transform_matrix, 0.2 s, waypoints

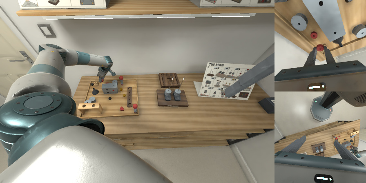R 409 -106 1360, -4 19 -98, -26 95 19, 128. L 494 737 875, -11 46 -88, -97 -24 -1, 33. Base. Head 36 51. Camera 117 48 1583, 51 37 -78, 59 -81 0
right matrix: -0.965 -0.260 -0.036 0.409 -0.262 0.946 0.191 -0.106 -0.016 0.194 -0.981 1.360; gripper: 0.128
left matrix: 0.219 -0.970 -0.108 0.494 -0.856 -0.244 0.455 0.737 -0.468 -0.007 -0.884 0.875; gripper: 0.033
base: 0.000 0.000 0.000
head: 0.634 0.888

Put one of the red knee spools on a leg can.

right matrix: -0.965 -0.260 -0.036 0.409 -0.262 0.946 0.192 -0.106 -0.016 0.194 -0.981 1.360
left matrix: 0.155 -0.984 -0.083 0.518 -0.872 -0.176 0.456 0.689 -0.464 0.002 -0.886 0.915; gripper: 0.024
